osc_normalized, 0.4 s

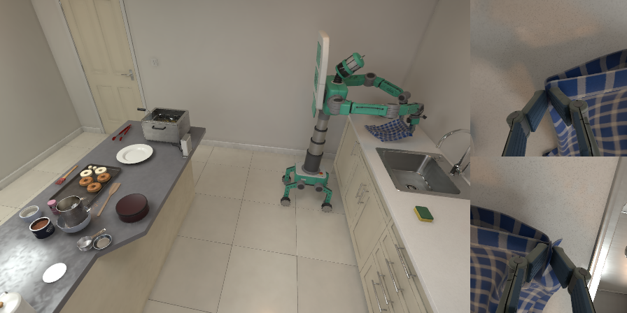R 693 -154 121, 20 0 -98, -1 -100 0, 5. L 693 82 122, 24 1 -97, 0 -100 -1, 4. Base. Camera -425 -2171 1107, -15 80 -58, 98 19 1

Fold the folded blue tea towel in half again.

[-0.028, 0.039, 0.523, 0.004, -0.123, 0.015, 1.00, -0.024, 0.037, 0.521, -0.004, -0.098, 0.000, 0.90, 0.000, 0.000, 0.000]
